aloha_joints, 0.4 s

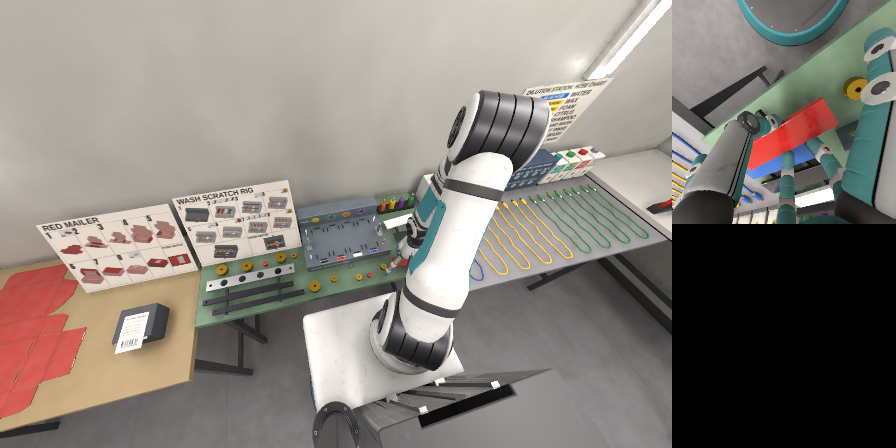R joints 35 31 137 -36 10 2, 335 -220 48, -1 -12 -99, 100 -3 0, 52, tips 0 -19 149, 110 -36 130, 20 36 153, -19 37 150, -103 -33 136. Torso joints 756. Base. Head -14 54. Camera 12 167 872, 56 -14 -81, -25 -97 0
[0.603, 0.537, 2.398, -0.622, 0.176, 0.034, 0.33, 0.000, -0.019, 0.149, 0.110, -0.036, 0.130, 0.020, 0.036, 0.153, -0.019, 0.037, 0.150, -0.103, -0.033, 0.136, 0.756, 0.000, 0.000, 0.000, -0.250, 0.950]

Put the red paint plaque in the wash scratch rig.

[0.616, 0.483, 2.405, -0.412, 0.209, -0.232, 0.23, 0.000, -0.006, 0.142, 0.111, -0.036, 0.129, 0.019, 0.025, 0.151, -0.018, 0.026, 0.149, -0.103, -0.034, 0.136, 0.756, 0.000, 0.000, 0.000, -0.250, 0.950]
